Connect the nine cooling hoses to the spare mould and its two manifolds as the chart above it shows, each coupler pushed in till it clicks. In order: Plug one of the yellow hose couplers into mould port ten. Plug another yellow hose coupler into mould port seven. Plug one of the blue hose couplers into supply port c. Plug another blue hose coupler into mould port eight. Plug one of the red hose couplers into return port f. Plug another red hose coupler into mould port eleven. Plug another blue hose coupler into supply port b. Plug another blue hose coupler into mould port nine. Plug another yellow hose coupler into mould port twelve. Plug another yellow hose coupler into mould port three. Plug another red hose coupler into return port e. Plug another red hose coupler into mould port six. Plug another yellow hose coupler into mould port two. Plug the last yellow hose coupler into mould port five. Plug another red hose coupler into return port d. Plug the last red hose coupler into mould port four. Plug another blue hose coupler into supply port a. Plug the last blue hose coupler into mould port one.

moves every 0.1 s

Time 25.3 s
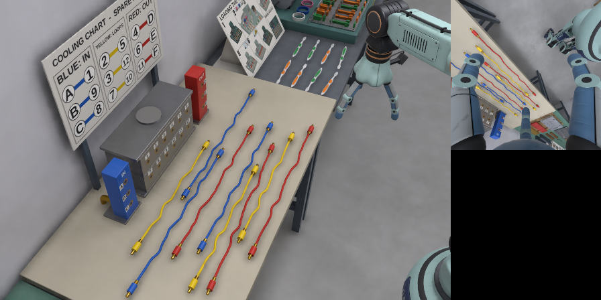C547 R590703483500600500497500400142t500418647i571541647m429541647e626635404

hold
B501498498
B504494494
B508489488
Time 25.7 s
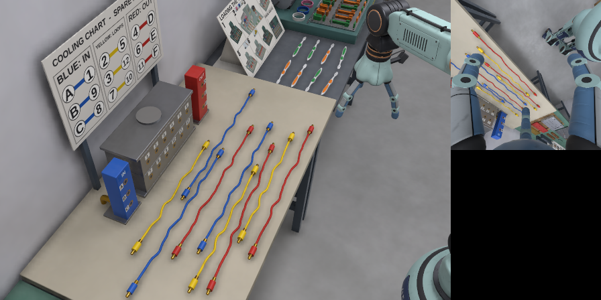C547 R591703484500600500496500400142t500418647i571541647m429541647e625635405

B512484481
B515478475
B518473471
B520470467
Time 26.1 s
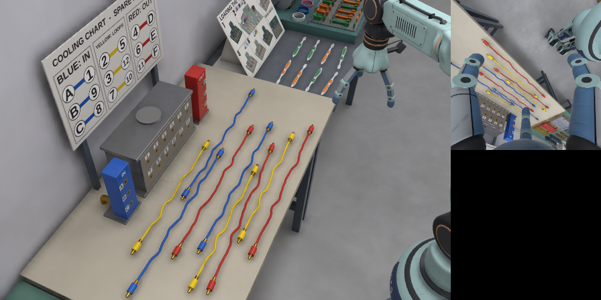C547 R592703499500600500488500401142t500418647i571541647m429541647e620635415

B522467464
B523465461
B524463459
B524463459
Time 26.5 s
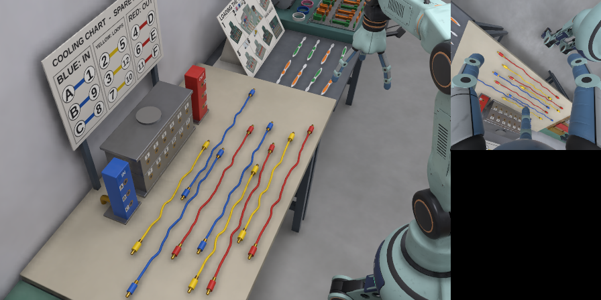C547 R596703520500600500476500403142t500418647i571541647m429541647e614635433

B524464460
B523466462
B521468465
B518472469
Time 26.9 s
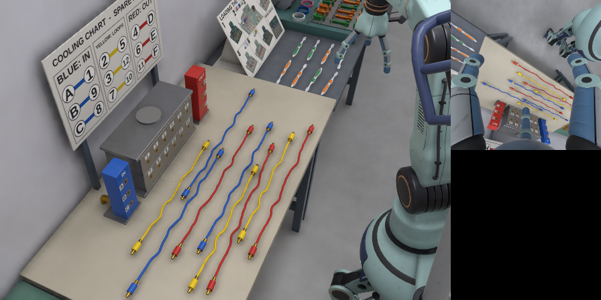C547 R602703540500600500465500406142t500418647i571541647m429541647e610635451

B516475472
B514480477
B511485483
B507491490
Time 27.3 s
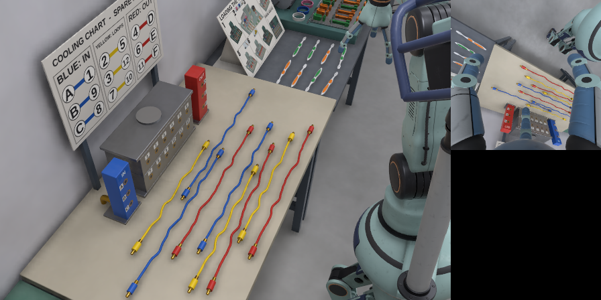C547 R606703550500600500459500409142t500418647i571541647m429541647e609635463

B502496496
hold
hold
hold
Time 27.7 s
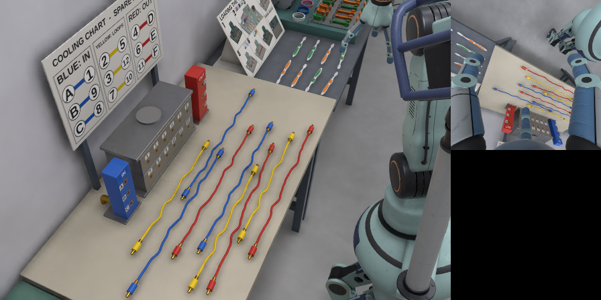C547 R607703550500600500459500409142t500418647i571541647m429541647e609635464

hold
hold
hold
hold
R500505500e500505500
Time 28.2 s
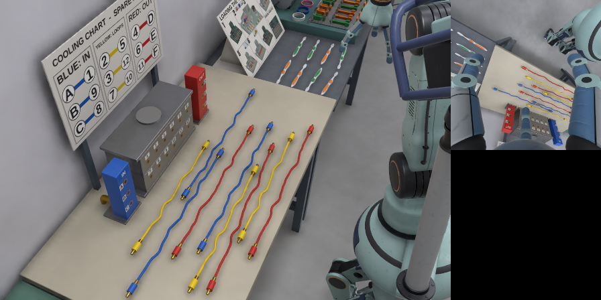C547 R607703551500600500459500409142t500418647i571541647m429541647e609635464

R501514500e499515500
R501520499e499523500
R501520499500500500500e499525500
R500516500e499521500
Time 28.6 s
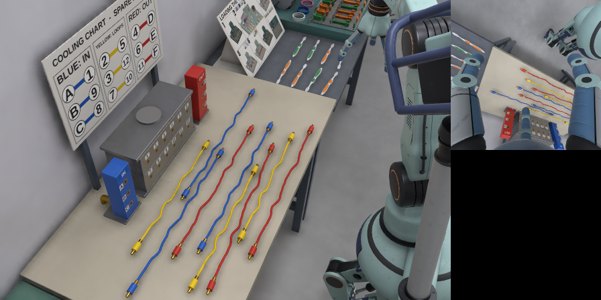C547 R607711550500600500459500409142t500418647i571541647m429541647e609643464

R499509501e500512500
hold
hold
hold
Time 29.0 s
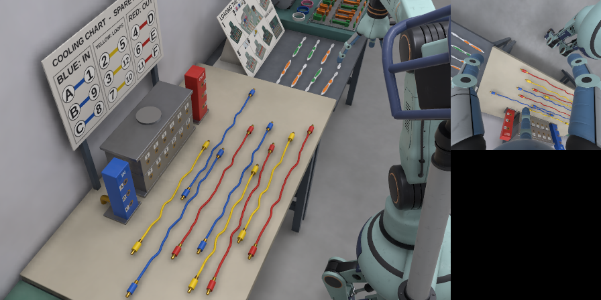C547 R607713551500600500459500409142t500418647i571541647m429541647e609646464

hold
hold
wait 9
R480507497500502500500t500512500i490494500m510494500
R460514494500505500500
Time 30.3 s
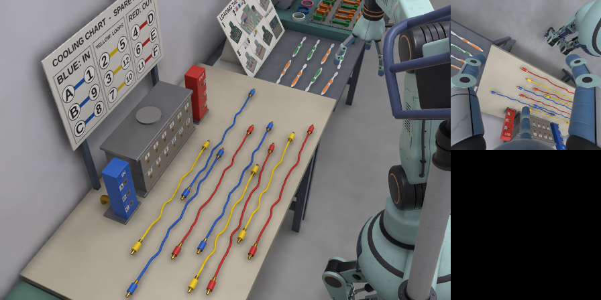C547 R601715550500600500457500410134t500425647i565538647m435537647e608646464

R451518491498514501500t500511499i491495499m509495499
R451519490497524501500t500507499i491495499m509495499
R455518491496528502500t500506500i490495500m510495500
R456517491496529502500t500505500i489494500m510494500
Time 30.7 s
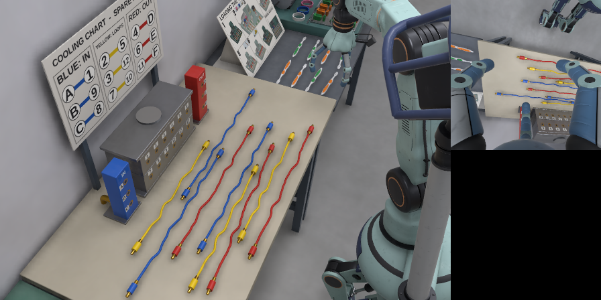C547 R581723545498600496429496430109t500435647i553531647m447531647e605647465

R458517492497529503500t500506500i489494500m511494500
R459517492497529503500t500507500i490494500m510494500
R462517492497529503500t500508500i490494500m510494500
R461517492497529504500t500508500i490494496m510494496
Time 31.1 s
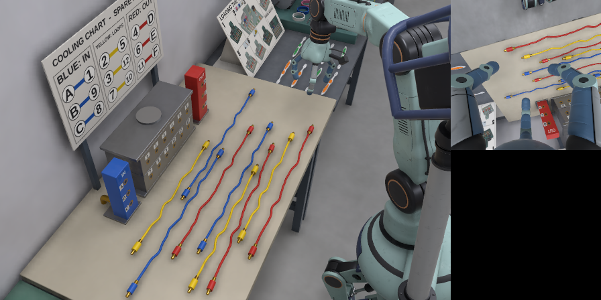C547 R563731541493599493406491468085t500444647i541524647m458524647e601649467

R462516491498529504500t500509500i490494493m510494493
R463516490499529504500t500509500i488493487m511494488
R464516491499529504500t500510499i489494490m511494490
R465516492499529505500t500512493i490494493m510494493
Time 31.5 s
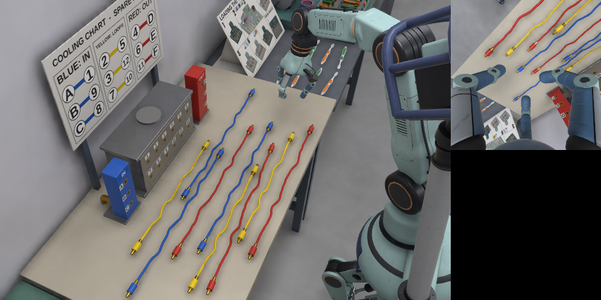C547 R546738537485599496402486511055t500455646i527516634m472516635e598650468

R465516493499529505500t500512490i491495498m509494497
R465516493500529504500t500512488i490494499m509495499
R464515492500529504500t500511492i495497499m505497499
R463515492501529505500t500508496i495497500m505497500
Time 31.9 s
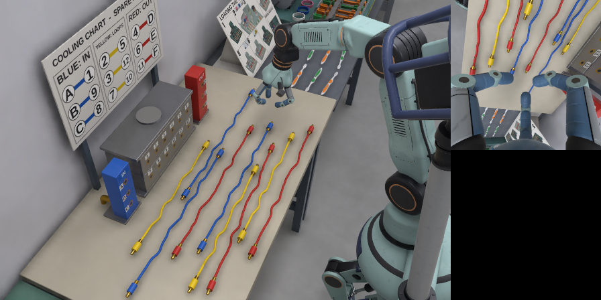C547 R530745534479598504417481552031t500471633i518510633m481511633e594651468

R462516492501529505500t500506499
R461516491501529504500t500505500i498499500
R460517492502529504500t500505500m502499500
R461518493503529504500t500503499i499499499m501500499
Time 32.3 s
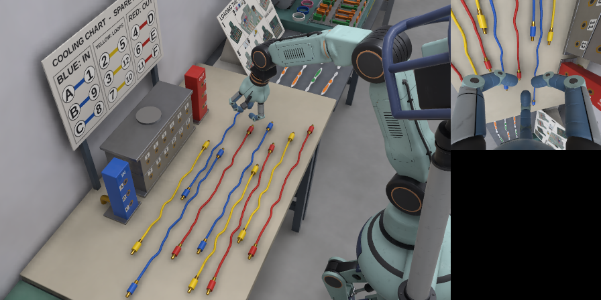C547 R513752530478596515448475582023t500477633i516509633m484509633e587654468

R461518493503529503500t500506497i493496496m507496496
R458519492503529503500t500504500i500499500m501500500
R456522491503529503500t500505498i494497496m506497496
R456524492503529503500t500501502i503502502m497502502
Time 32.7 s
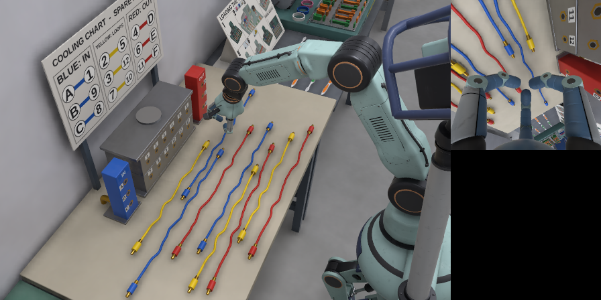C547 R495761527485595528488471595013t500483631i512507630m488507630e574661470

R457527493504529503500t500500501
R460530494504527502500
R470530496503519501500
R481527497502512501500
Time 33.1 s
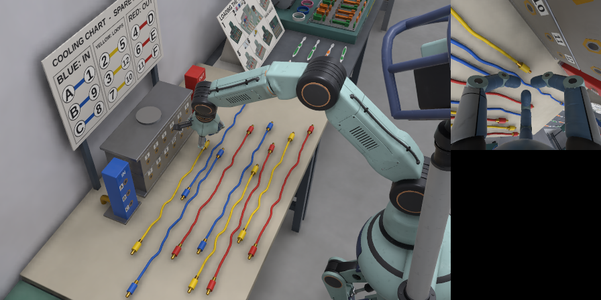C547 R480774524494593536521466592019t500482633i515509633m485509633e557676471

R491516498501506501500
R497505500
hold
hold
Rt500504504
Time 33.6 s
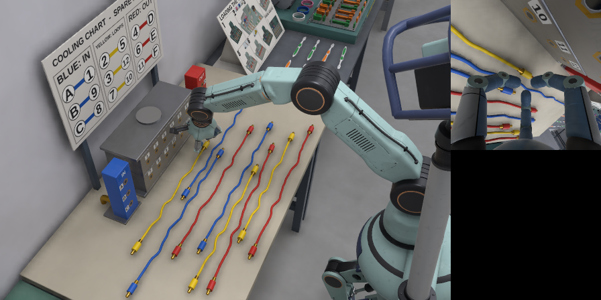C547 R478776524494593536525466591019t500482633i515509633m485509633e554680471

Rt500513504
Rt500519496
Rt500524484
Rt500524482
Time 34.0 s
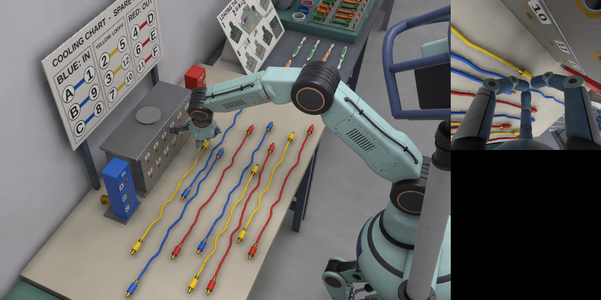C547 R478776524494593536525466591008t500501630i515509633m485509633e554680471

Rt500521480
Rt500518481
Rt500512485
hold
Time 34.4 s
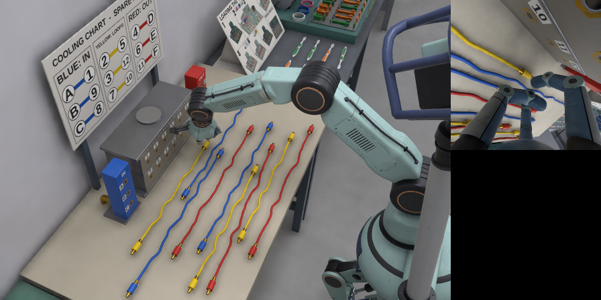C547 R478776524494593536525466591024t500526606i515509633m485509633e554680471

hold
R499510500500499500500
R498520501500497500500
R499524502500497500500
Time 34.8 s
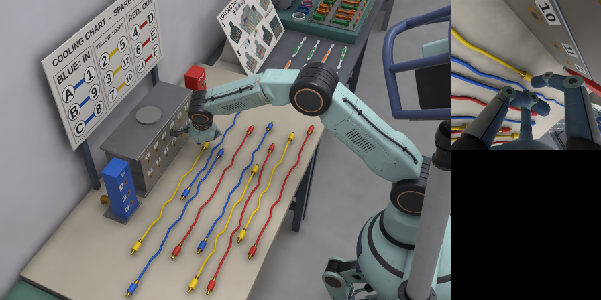C547 R478781524494593536523466591026t500528603i515509633m485509633e553682472

R500523502499497500500
R499520501t500500499
R499517500t500500498
R499512500
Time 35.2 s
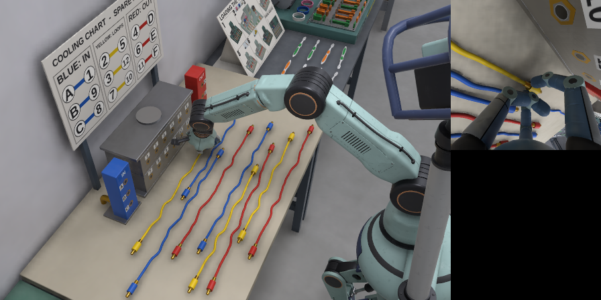C547 R478789525493593535520467592026t500528602i515509633m485509633e550686473

R500509500
Rt500500501
hold
R500500500t500500502
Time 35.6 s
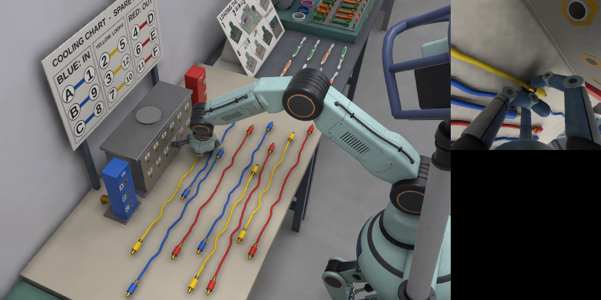C547 R477792525493593535520467592026t500528601i515509633m485509633e550687474

Rt500500501
hold
Ri491495502m509495502
Rt500500499i486492491m513492491
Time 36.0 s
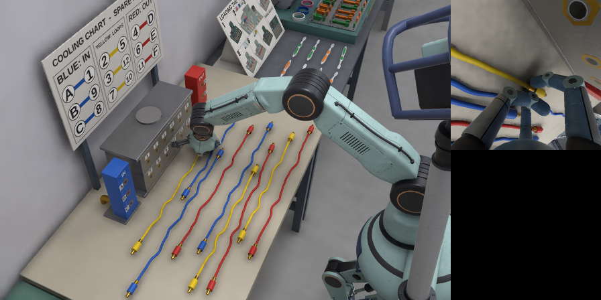C547 R477792525493593535520467592026t500528603i515509633m485509633e550687474

Rt500500499i485492488m515491488
Rt500500499i485492487m515492487
Ri484496487m516496487
Ri482499486m518499486
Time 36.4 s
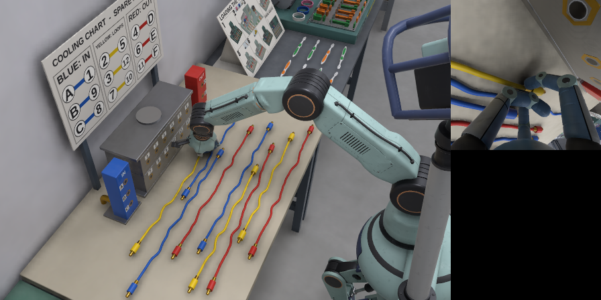C547 R477792525493593535520467592016t500528601i510500629m490500629e550687474

Rt500500501i482501487m518501487
hold
hold
hold
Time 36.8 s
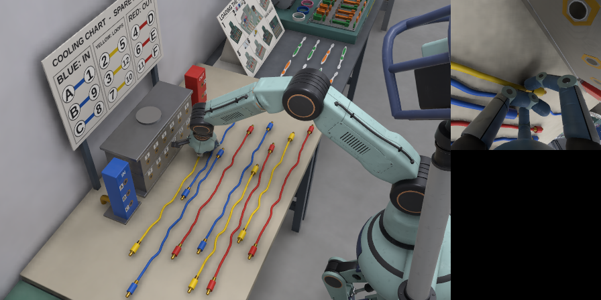C547 R477792525493593535520467592016t500528602i510501629m490501628e550687474

R503488499501500497500
R506475498502501494500
R510465498503502492500
R514460499503503491500
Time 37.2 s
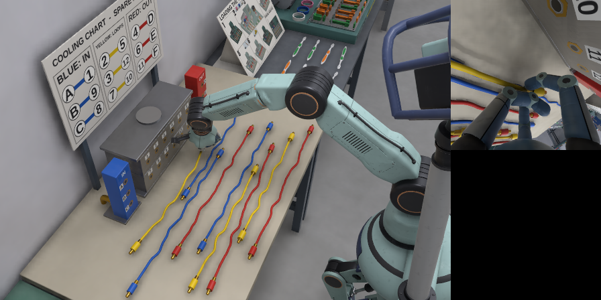C547 R480782524500593538519463591016t500528602i510501629m490501629e551683472

R520454499504505492500
R524452499504505495500
R520459495504496497500
R513470491503485498500
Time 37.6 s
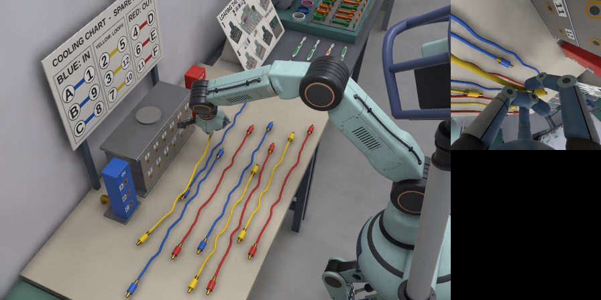C547 R489763524507590543517456588016t500528602i510501629m490502629e559672467

R504482489501478499500
R497490489500475499500
R493496490499475499500
R492499490499475500500
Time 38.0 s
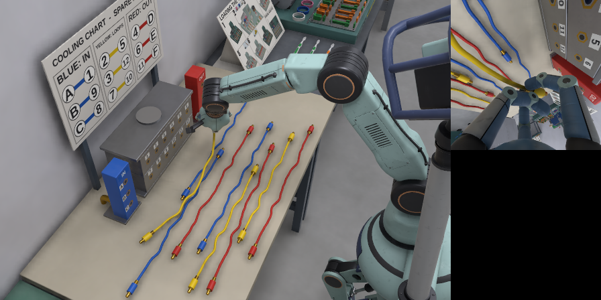C547 R489758519493589544484455588015t500528602i510501629m490502628e567664464

R491501490498475500500
R491502489498474500500
R491503490498475500500
R491504491499475499500
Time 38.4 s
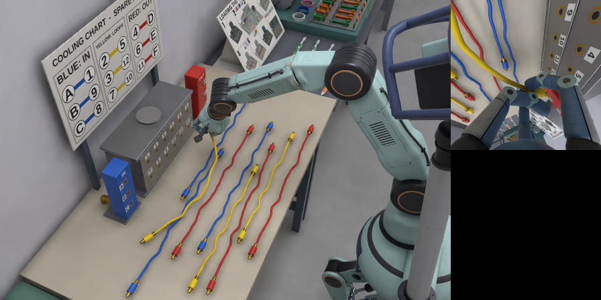C547 R484759514477590536452457577016t500528602i510502629m490502628e570662463

R491506491499475499500
R491509492498474499500
R491517494498475498500
R490525496498476497500
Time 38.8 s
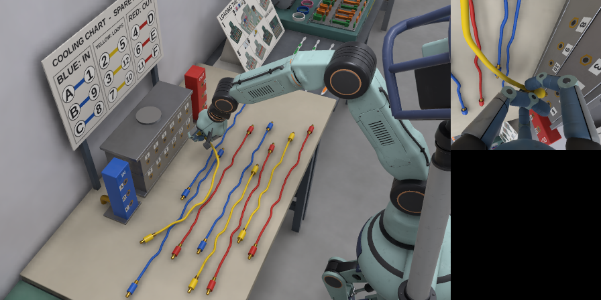C547 R480763510468592524426460554016t500528602i510502629m490502628e569663465

R490533499498481497500
R490536503498488498500
R491533503499494499500
R492525503
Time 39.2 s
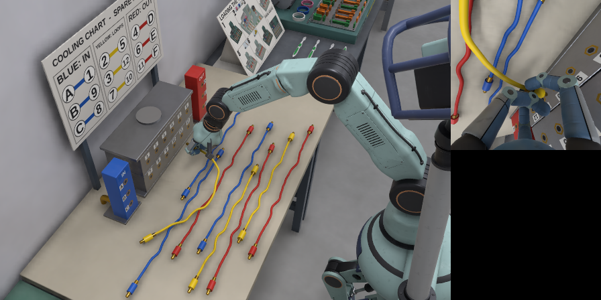C547 R476777510467593515415464539016t500528602i510502629m490502628e562671470

R496513502500499500500
R499504501
hold
hold
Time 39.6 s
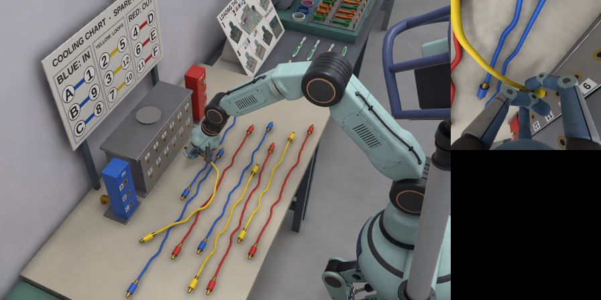C547 R474782511467593515415464538016t500528602i510502629m490502628e560673471

R491498501
R482498503
R481499504
R484499504
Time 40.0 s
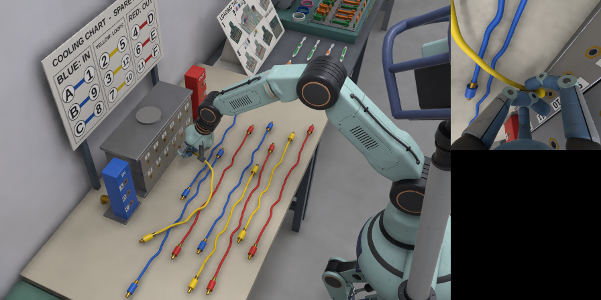C547 R468781512467593515415464538015t500528602i510502629m490502628e557677472

R491500503
hold
hold
hold
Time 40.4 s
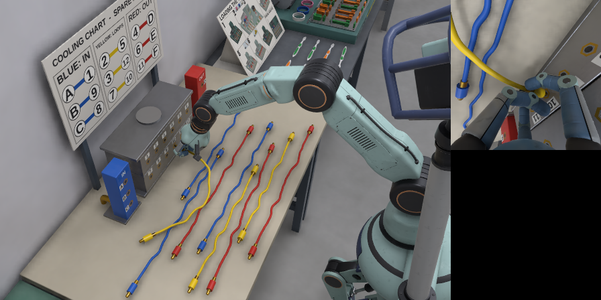C547 R466781513467593515415464538016t500528602i510502629m490502628e555679472

hold
R499501501
R499502502
R498502504
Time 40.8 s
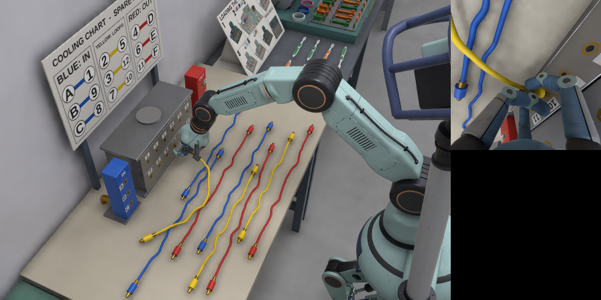C547 R466781513467593515415464538016t500528602i510502629m490502628e555679473

R497502504
R497501503
R497500502
R497499502
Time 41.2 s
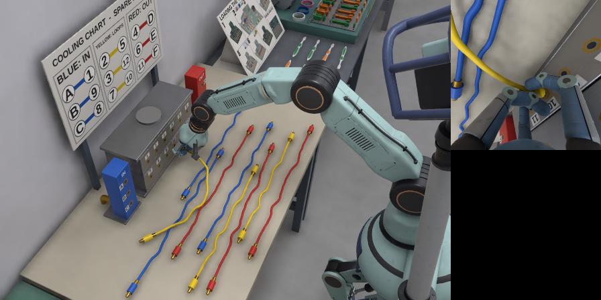C547 R465782514467593515415464538016t500528602i510501629m490501628e554681473

R497499502
R497499503
R496500504
R496500503
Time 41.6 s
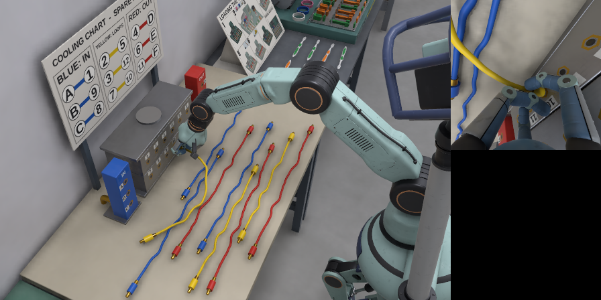C547 R464782515467593515415464538015t500528602i510501628m490501628e554682474

R495500503
R493500503
R492500504
R491500504
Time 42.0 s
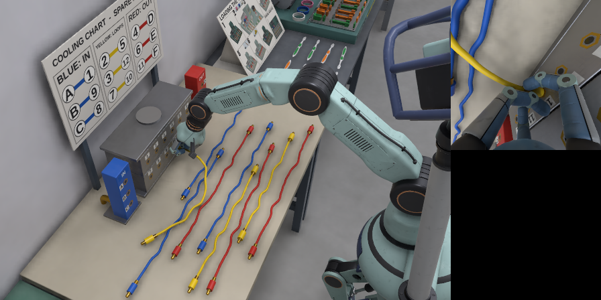C547 R462782516467593515415464538015t500528602i510499627m490499626e553683474

R491500505
R491500504
R499501500
R500500499
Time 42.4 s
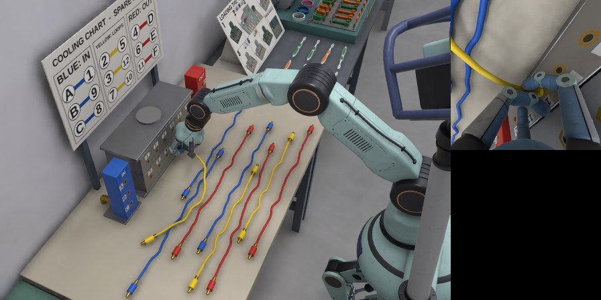C547 R461782516467593515415464538016t500528602i509498626m490498626e552684474

R499500500
hold
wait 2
R503500499
R508500497
